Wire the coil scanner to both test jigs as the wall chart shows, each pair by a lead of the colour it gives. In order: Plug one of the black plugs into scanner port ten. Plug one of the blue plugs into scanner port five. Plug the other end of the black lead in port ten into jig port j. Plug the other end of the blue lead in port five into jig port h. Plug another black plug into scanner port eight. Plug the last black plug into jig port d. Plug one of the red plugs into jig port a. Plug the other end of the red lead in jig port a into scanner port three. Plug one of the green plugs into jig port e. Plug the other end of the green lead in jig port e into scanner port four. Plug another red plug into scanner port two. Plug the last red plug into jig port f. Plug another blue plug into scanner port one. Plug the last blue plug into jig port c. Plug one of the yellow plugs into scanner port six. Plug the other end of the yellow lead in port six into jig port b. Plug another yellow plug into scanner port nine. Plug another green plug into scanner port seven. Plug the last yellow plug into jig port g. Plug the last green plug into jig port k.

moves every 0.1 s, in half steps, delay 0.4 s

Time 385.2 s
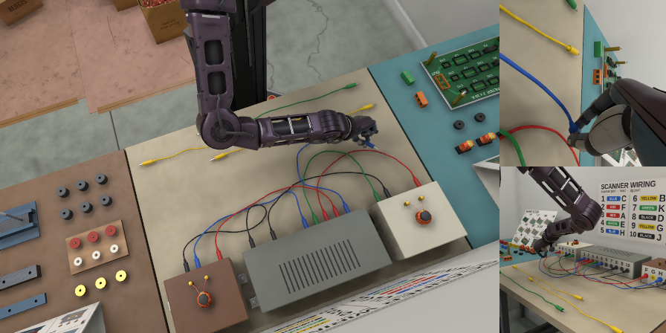C569 R570726352549579464560500580001t513529605i513549606m505537557r492535550l482534545e474669338

R529498468498534501500m500500498r499501498
R528498467498534501500
R527506463498534501500
R525514459500532500500
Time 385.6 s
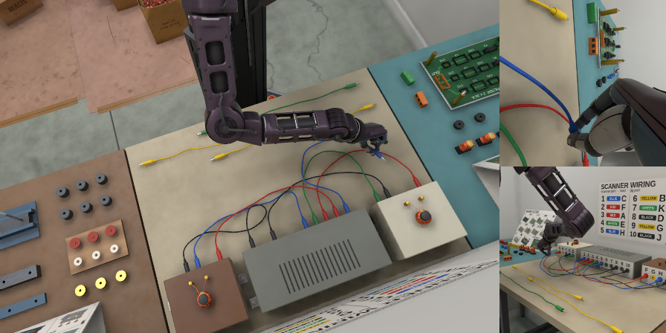C569 R575725345539579453576500565001t513530605i513549606m505537555r492536549l482534544e476675345

R521520461499528498500
R520520462497524499500
R515518466498518501500
R513512472
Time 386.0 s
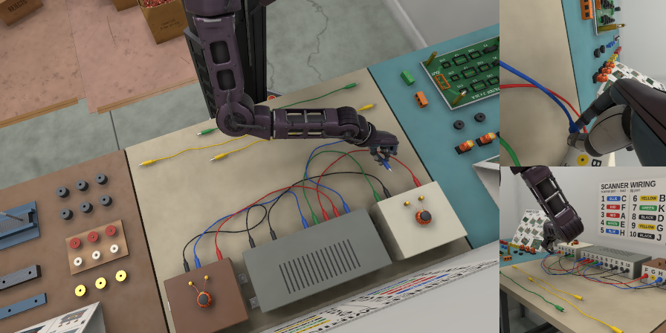C569 R580726337527579445589500545001t513530605i513549606m505537553r491536547l481535543e482680352

R509506478500504500500
R506502484t501509497i501491497
R503500492t501507498i501493498m500500501r500499501l501499501
Rm500500502r500499502l501499502
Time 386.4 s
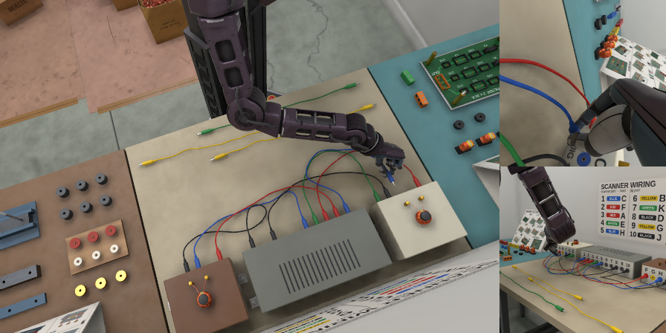C569 R584730330519579442595500532001t513530605i513549606m505537553r491536547l481535543e489682356

Rt501508498m500500503r500499503
Rl500499502
hold
R503500501500498500500
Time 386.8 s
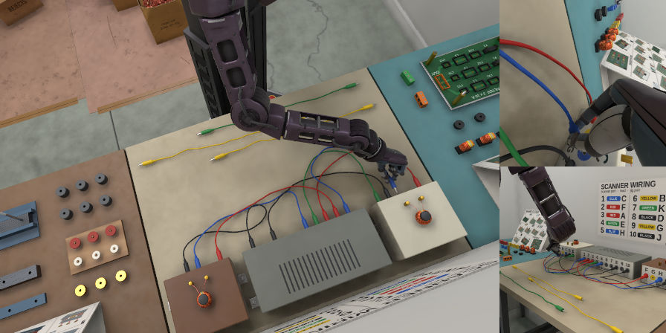C569 R585731326519579442595500531001t513529605i513549606m505537554r491536548l482535543e491680355

R505498497500494500500
R506498495498492501500
R506498493
R503498496
R503498496
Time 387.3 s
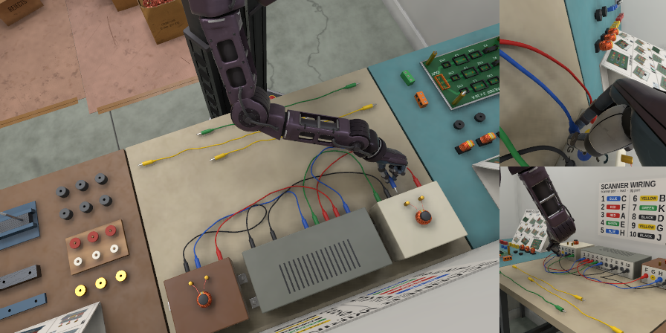C569 R585731327519579442595500532001t513529605i513549606m505537556r491535550l482534546e491680355

R503498496
R502498495
R503498496
R503500496
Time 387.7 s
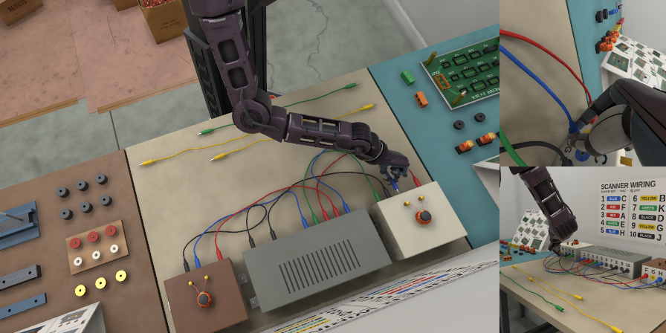C569 R586730325521579442594501535001t513529605i513549606m505537556r491535550l482534546e492679353

R503500496
R503500496
R501500497
R502500495
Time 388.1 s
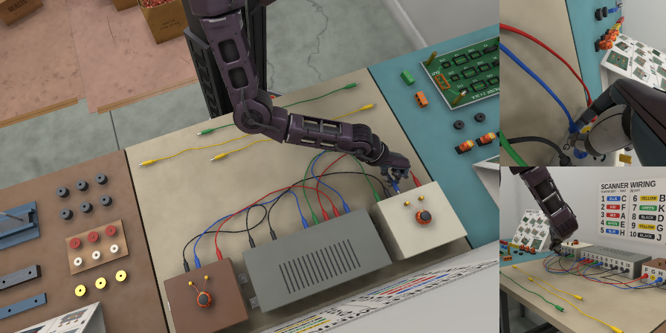C569 R586730324521579442594501535001t513529605i513549606m505537556r491535550l482534546e493678352

hold
R501500502
hold
hold
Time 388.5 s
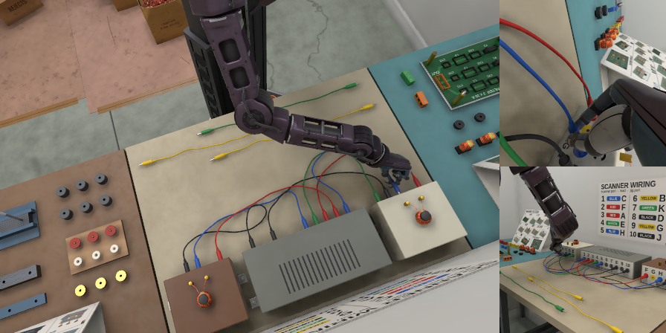C569 R586730323521579442594501535001t513529605i513549606m505537556r491535550l482534546e493678352

R501498502
hold
hold
hold
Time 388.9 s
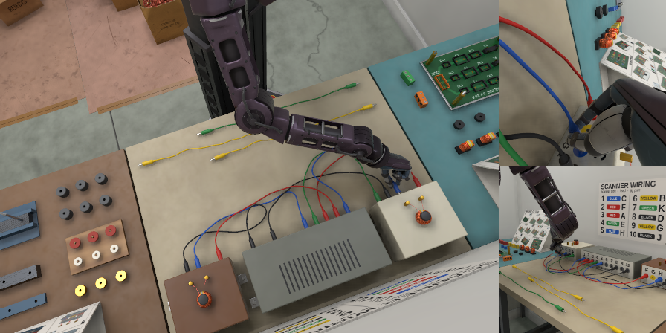C569 R586730323521579442594501535001t513529605i513549606m505537556r491535550l482534546e494678352

Rt500504499i501496499
Rt500499500i500501500
Rt500497500i500502500
Rt500496500i499504500
Rt500495499i499505499m500500502r500500501l500500501
Rt500498499i500503499m500499503r500499502
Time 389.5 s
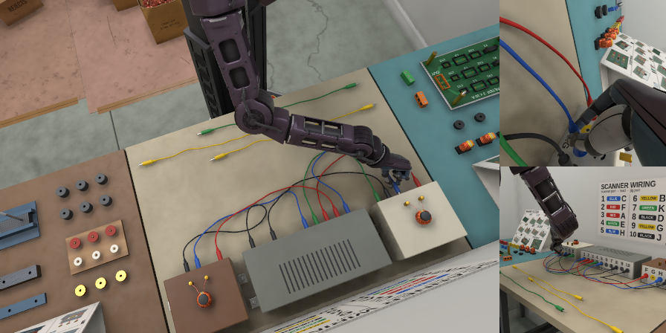C569 R586730323521579442594501535001t513529605i513549607m505537556r491535550l482534546e494678352

Ri500501499m500499504r500499504l500500501
Rt500501500m500499503l500500501
R500500504500502500500i500499500m500500502l500500501
R497502508m500500502r500500502l500500501
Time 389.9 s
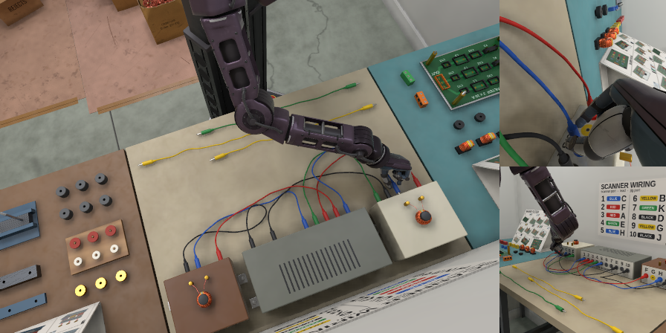C569 R586730323521579442594501535008t513525605i513553606m506537557r491535551l482533546e494678352

R496504511501504497500l501500501
R496504511l501500501
R496504511502504499500l501499502
R499502512500504500500
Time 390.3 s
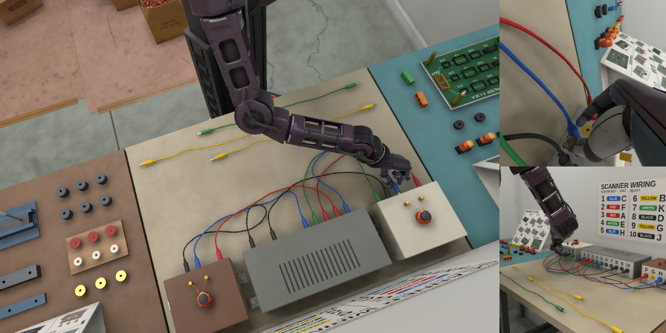C569 R586730323520579442594501534007t513525604i513553605m506536561r491534554l481533547e494678352

R498502510l500500501
Rl500500501
hold
hold
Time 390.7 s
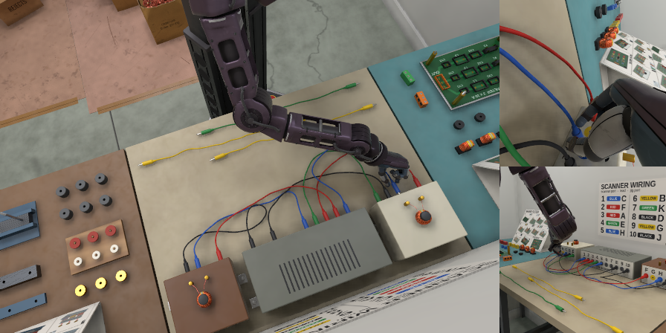C569 R586731325520579442595500532007t513525605i513553605m506536562r491534556l482533549e493679354

R501500502t500501500i500498500
Rt500505500i501495500
R501502502i501495500
Rt500505500i501494500
Rt499505500i500495500
Rt499505500i500494500
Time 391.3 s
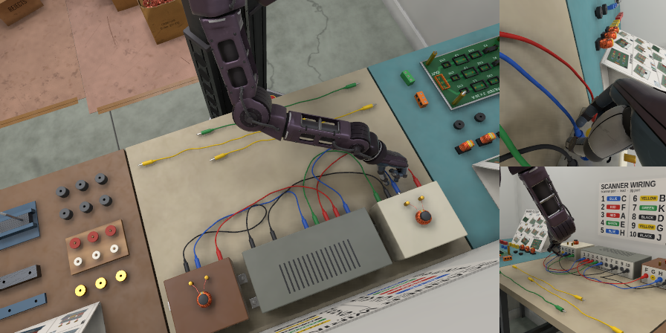C569 R585732325519579442595499531006t513525605i513553606m506536562r491534556l482533550e492680355

Rt500501499i500497499
Rt500505498i501493497r500500499l500500499
Rt501513496i502487495m500500497r500500497l500500498
Rl501500498
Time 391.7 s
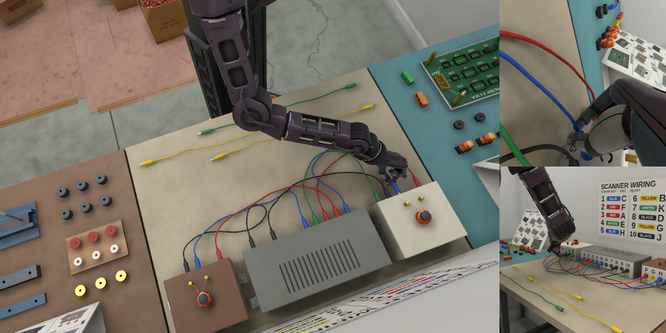C569 R585732325519579442595499531000t513531605i514547606m506536562r491534556l482533550e492680355

Rl501500498
Rt501515496i502489496m500500497r500500498l501501498
R503498501r500500498
R505496497t501514495m500500497r500500498l500500498
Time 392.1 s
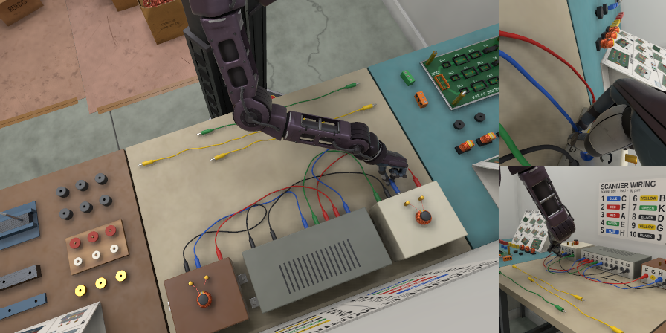C569 R585732325520579442595499531000t513530605i514542605m506536562r491534555l482533549e492680355

R509494496i502487495m500500497r500500498l500500498
R512494492t501515495r500500498
R511496490
R507498492m500501498r500501498l500501498
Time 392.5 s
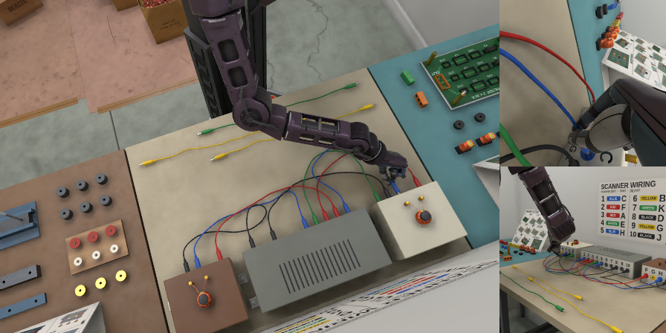C569 R585732325519579442595499531000t513532605i514543605m506536558r491534552l483533547e492680355

R506498488
R505498487
R506498484
R507500481r500501499l500501499
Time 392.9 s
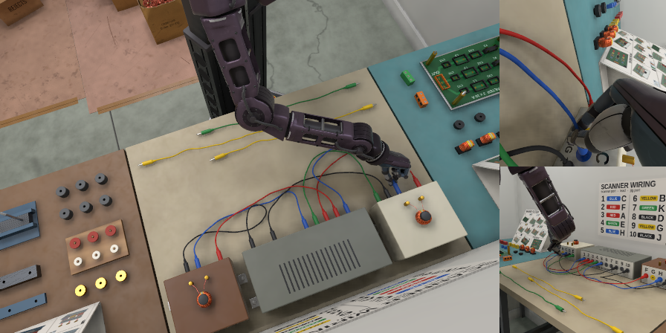C569 R587731324519579442595499531000t514531606i514542605m506536555r491534550l482533545e494679354

R506500480
R507498477
R506498475
hold
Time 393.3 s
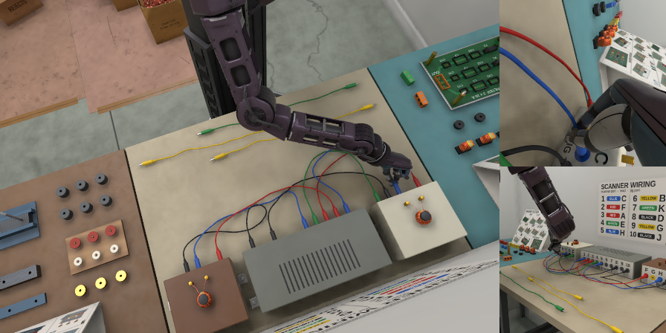C569 R587731324520579442595499531000t516531606i514541605m506537553r491535548l482534543e495678354

R503504496500500500500
hold
hold
hold
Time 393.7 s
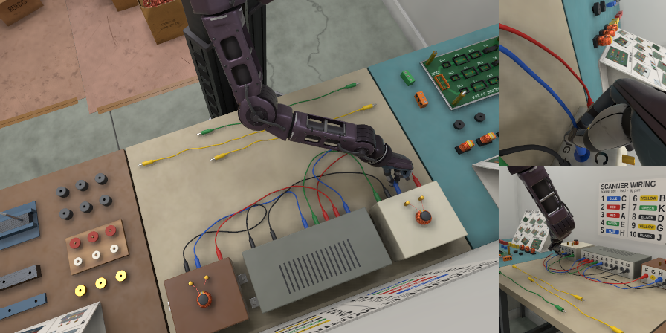C569 R588731323520580443595499532000t517530606i515540605m506537553r492535547l482535542e496678353

hold
hold
R501498493t498517495r500501499
R498498496t497514495i501492496r500501500l500500501
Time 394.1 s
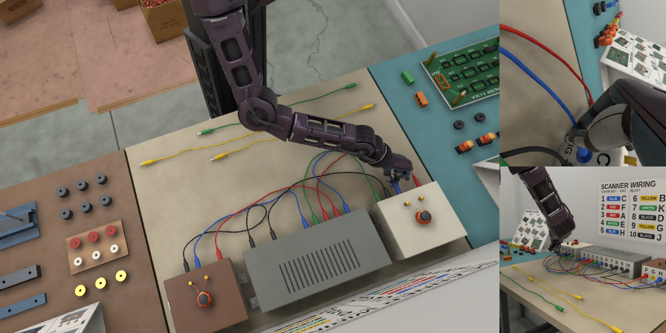C569 R588732324520580443595499532000t516531606i515540605m506537553r492535547l482535542e496678353

R496498497t497506497i500501499m500499504r500500501l501499503
R495498498t497498499i499510501m500501506r500498505l500499504
R493498499498500501500t497495499i499512501m500499508r500498507l500499504
R492498502t496494499i498512500
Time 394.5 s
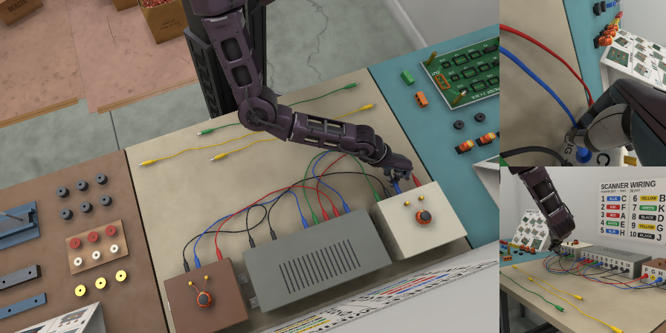C569 R588732324520580443595499532000t516531606i515540605m506537553r492536547l482535542e496678353

R491498504498500501500t496495499i499508500m500499504
Rt498498500i499502500r500500502l500500501
Rt500500501l500500501
Rt501501500i500498500l501499503
